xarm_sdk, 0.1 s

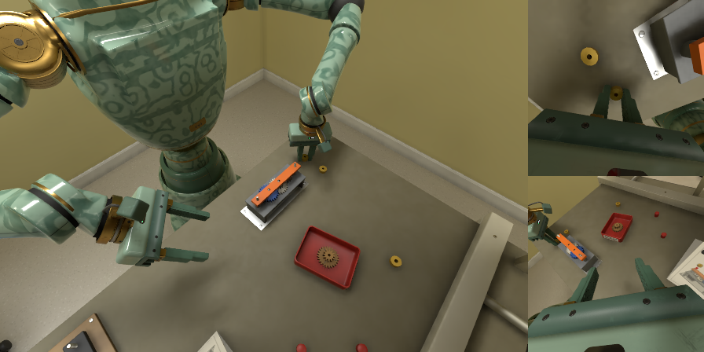R 484 -224 175, 51 58 -64, 75 -66 0, 66. L 443 171 14, 0 0 -100, -69 -72 -1, 21. Base. Camera 677 -265 588, -39 42 -82, 73 68 0
right.set_servo_cartesian([483.9, -223.8, 175.3, 179.7, -50.4, 49.3])
right.set_gripper_position(509)
left.set_servo_cartesian([442.9, 170.7, 14.0, -179.6, 0.0, -43.8])
left.set_gripper_position(159)
base.move(0.0, 0.0, 0.0)

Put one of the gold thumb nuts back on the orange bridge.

right.set_servo_cartesian([484.0, -223.8, 175.2, 179.7, -50.4, 49.3])
left.set_servo_cartesian([443.4, 170.8, 60.6, -180.1, -0.2, -19.8])
left.set_gripper_position(121)
